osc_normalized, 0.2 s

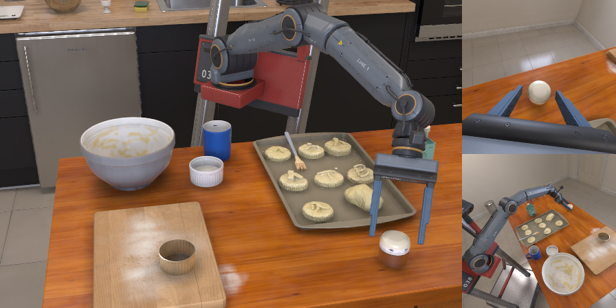R 586 755 60, 59 18 -79, 29 -96 0, 88. Camera 1646 1043 798, -74 -49 -46, -56 83 0

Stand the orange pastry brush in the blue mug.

[-0.117, -0.073, 0.140, -0.012, 0.011, 0.014, -0.37]
